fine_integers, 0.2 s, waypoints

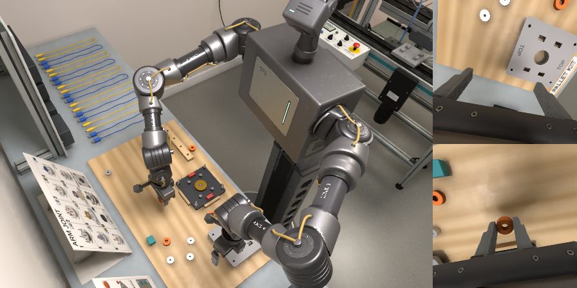R 507 -51 73, 1 0 -100, 14 -99 0, 29. L 409 261 155, 0 0 -100, -97 -24 0, 110. Base. Camera 715 571 1250, -35 -51 -79, -87 49 7
50664,-5139,7324,31320,2198,138,2873,40850,26056,15536,24697,-19384,34,11000,0,0,0

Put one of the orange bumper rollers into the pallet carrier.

46970,-7299,9709,31319,2197,47,0,40819,26006,15569,24704,-19389,34,11000,0,-1,4
